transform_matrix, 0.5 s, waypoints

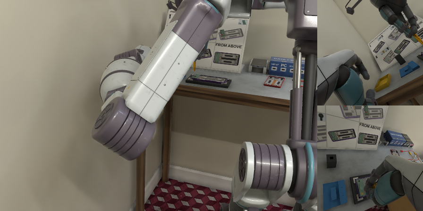R 529 304 933, -10 15 -98, 60 -78 -18, 0, tips 23 57 150, 33 65 153, 8 60 152. L 471 499 879, 68 7 -73, -73 4 -68, 15, tips 24 -33 133, 26 -83 135, 8 -54 93. Base. Camera -870 237 1254, 92 13 -37, 16 -99 3
right matrix: 0.797 0.596 -0.095 0.529 0.604 -0.783 0.152 0.304 0.016 -0.178 -0.984 0.933; gripper: 0.000; thumb: 0.023 0.057 0.150; index: 0.033 0.065 0.153; middle: 0.008 0.060 0.152
left matrix: 0.021 -0.731 0.682 0.471 -0.997 0.036 0.070 0.499 -0.075 -0.681 -0.728 0.879; gripper: 0.015; thumb: 0.024 -0.033 0.133; index: 0.026 -0.083 0.135; middle: 0.008 -0.054 0.093
base: 0.000 0.000 0.000

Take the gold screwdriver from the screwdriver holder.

right matrix: 0.839 0.537 -0.086 0.529 0.543 -0.824 0.159 0.304 0.015 -0.180 -0.984 0.933; thumb: 0.023 0.065 0.147; index: 0.032 0.060 0.151; middle: 0.008 0.057 0.151
left matrix: 0.021 -0.731 0.682 0.471 -0.997 0.036 0.069 0.499 -0.075 -0.682 -0.728 0.880; index: 0.026 -0.084 0.135
